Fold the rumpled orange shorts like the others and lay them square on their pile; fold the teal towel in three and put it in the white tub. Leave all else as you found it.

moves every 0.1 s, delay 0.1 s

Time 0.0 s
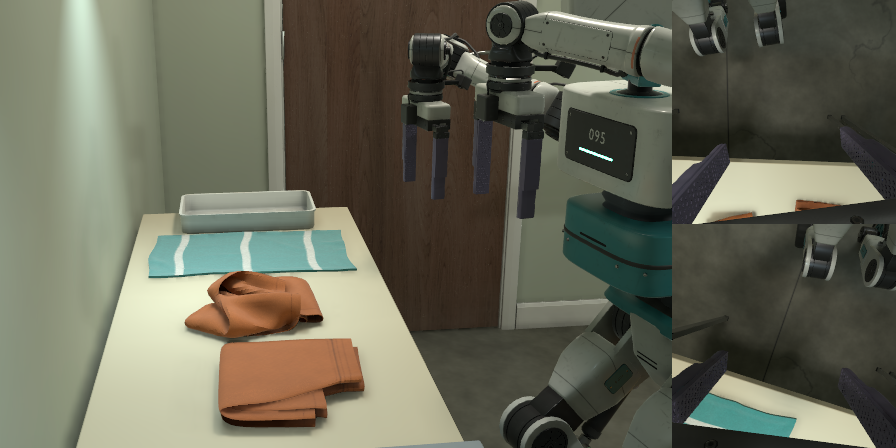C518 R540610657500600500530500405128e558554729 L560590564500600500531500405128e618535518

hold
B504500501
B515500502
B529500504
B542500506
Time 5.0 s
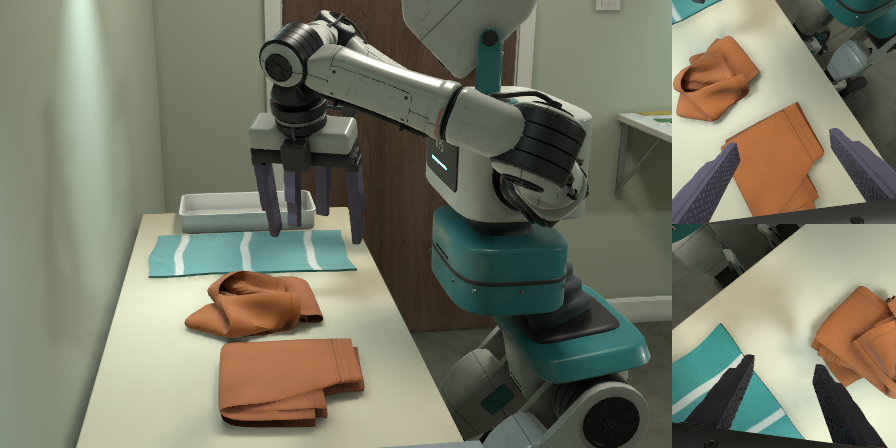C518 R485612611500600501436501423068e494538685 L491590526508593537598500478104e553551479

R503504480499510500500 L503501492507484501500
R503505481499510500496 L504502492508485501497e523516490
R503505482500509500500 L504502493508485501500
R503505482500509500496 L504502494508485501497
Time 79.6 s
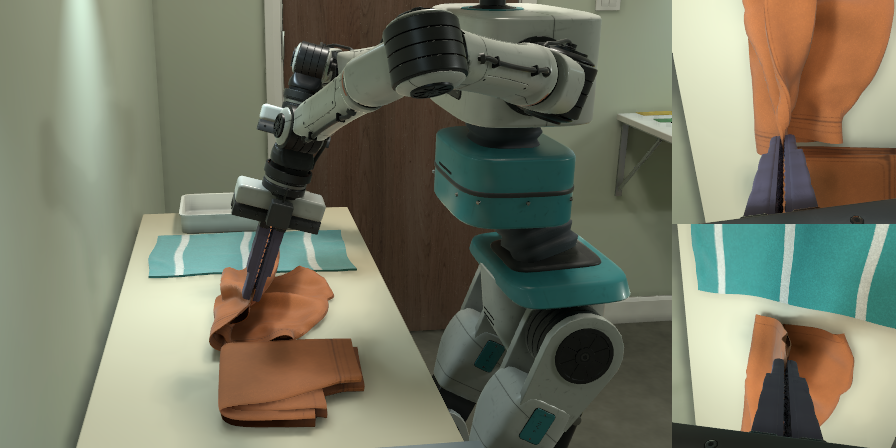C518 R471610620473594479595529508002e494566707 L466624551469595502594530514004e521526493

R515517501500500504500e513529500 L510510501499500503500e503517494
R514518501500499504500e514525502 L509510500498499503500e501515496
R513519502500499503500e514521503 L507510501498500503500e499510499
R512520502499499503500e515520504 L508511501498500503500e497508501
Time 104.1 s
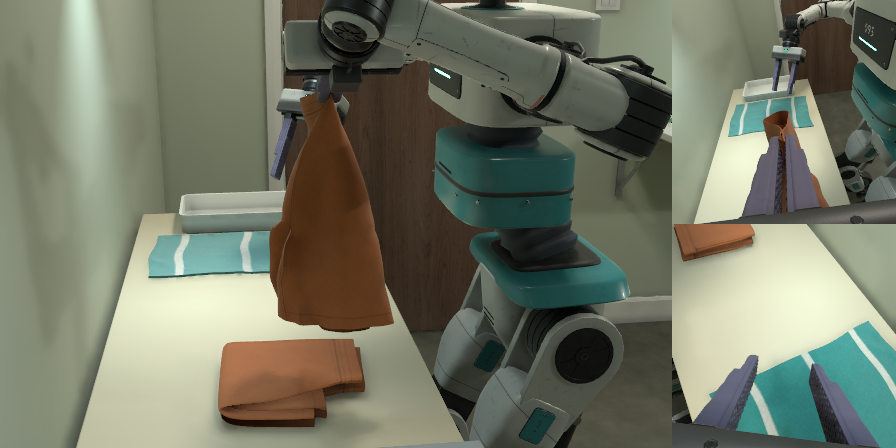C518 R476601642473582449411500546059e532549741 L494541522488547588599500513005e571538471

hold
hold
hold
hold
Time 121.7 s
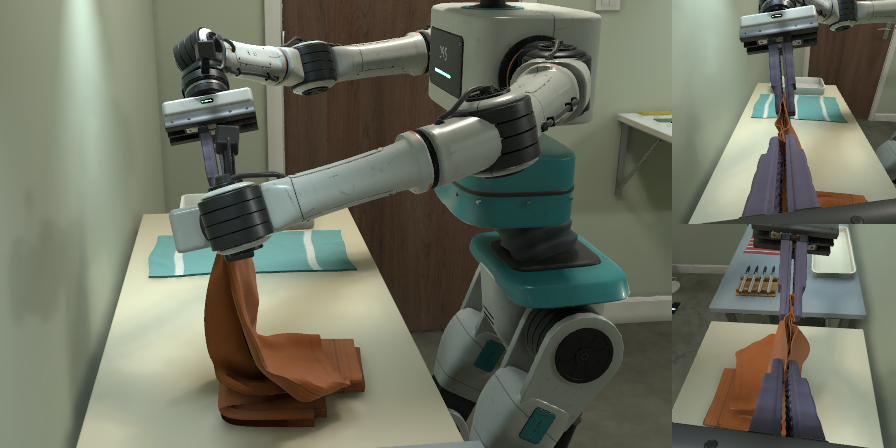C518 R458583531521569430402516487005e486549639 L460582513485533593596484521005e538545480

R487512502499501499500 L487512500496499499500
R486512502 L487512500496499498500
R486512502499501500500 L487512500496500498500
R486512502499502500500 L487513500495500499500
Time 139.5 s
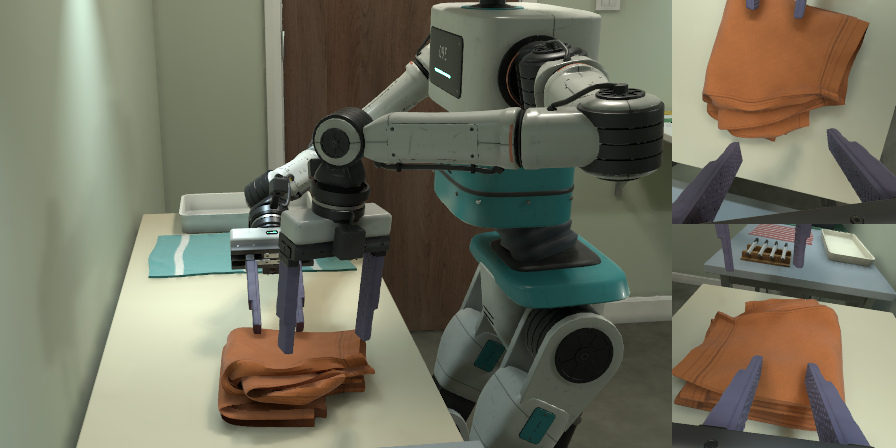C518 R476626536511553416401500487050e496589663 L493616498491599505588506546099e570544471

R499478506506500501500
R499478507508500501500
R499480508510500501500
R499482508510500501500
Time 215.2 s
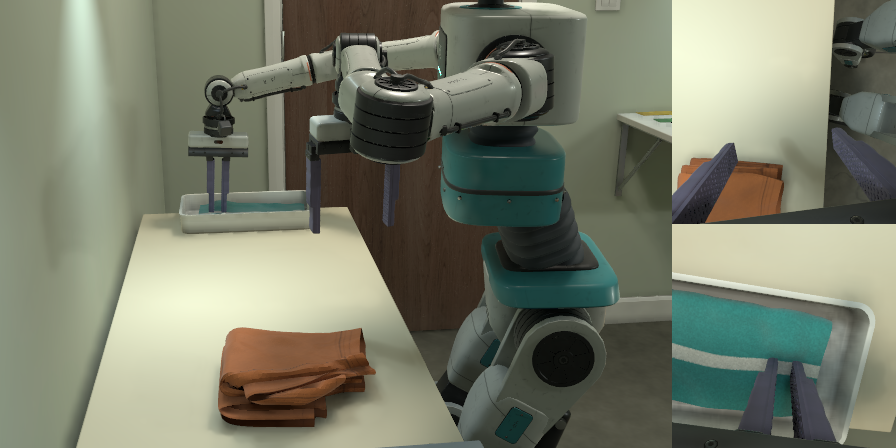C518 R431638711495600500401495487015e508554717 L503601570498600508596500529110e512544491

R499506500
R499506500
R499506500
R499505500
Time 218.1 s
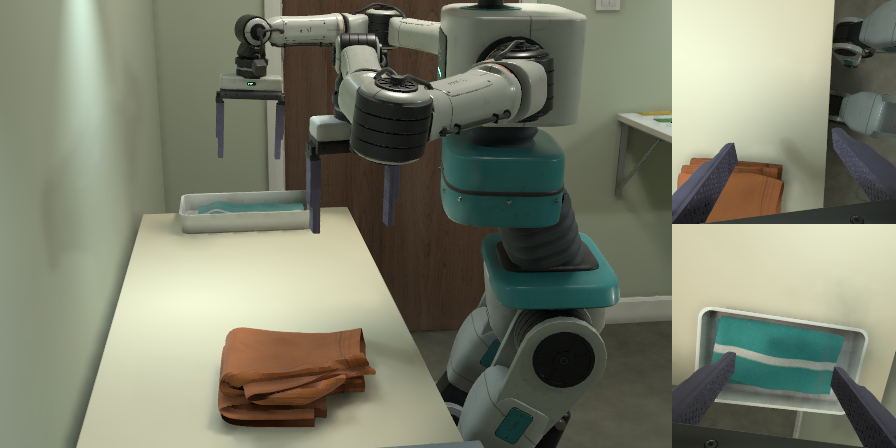C518 R450605704494600499401494487110e523539734 L503601570498600508596500529110e512544491

hold
hold
hold
hold
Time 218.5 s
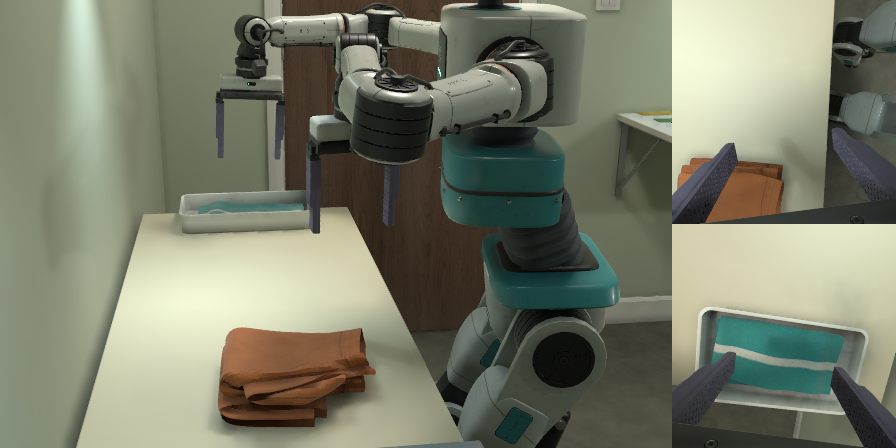C518 R450605704494600499401494487110e523539734 L503601570498600508596500529110e512544491

hold
hold
hold
hold
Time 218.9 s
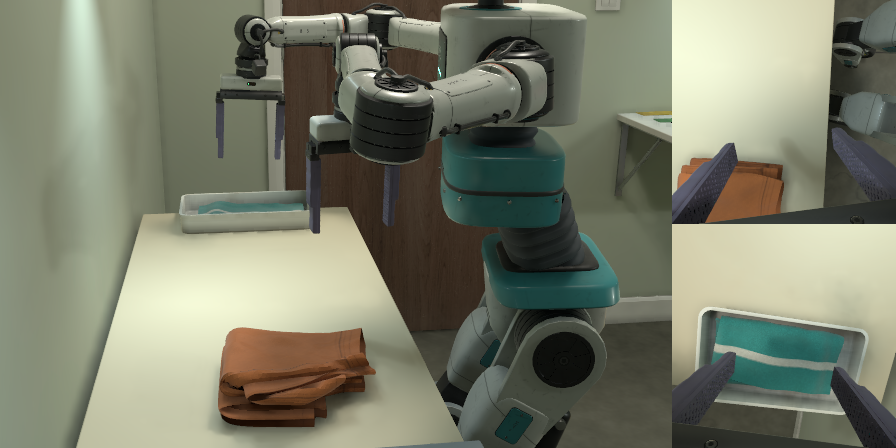C518 R450605704494600499401494487110e523539734 L503601570498600508596500529110e512544491

done
